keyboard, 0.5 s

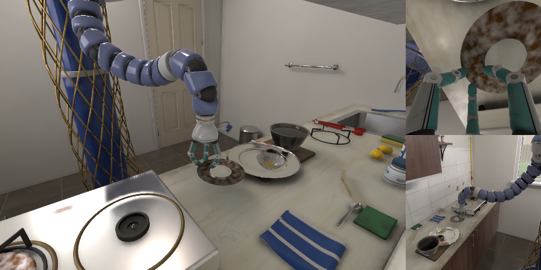R 4 353 587, -1 100 0, -13 -1 -99, 35, tips 0 -23 145, 27 15 147, -21 9 145. Camera 433, 0 39 92, 100 1 0

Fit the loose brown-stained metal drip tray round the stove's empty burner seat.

> a31 r63 s38 i1 e5 x15 thumb 0 4 -2 index -5 -2 -2 middle 5 -3 -3
